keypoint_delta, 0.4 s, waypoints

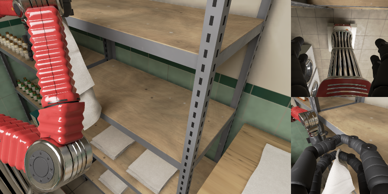R -270 144 682, -24 26 94, 97 0 25, 0, tips 18 -2 147, 18 7 148, -18 4 145, -18 -9 149. L -478 424 883, 0 100 0, 76 0 -65, 126, tips 18 74 147, 18 -74 147, -18 -74 147, -18 74 147. Camera 1580, 0 58 82, 100 0 0

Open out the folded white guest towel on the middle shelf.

R500500500t500531477i500456464m500460469r500546464 L500500500
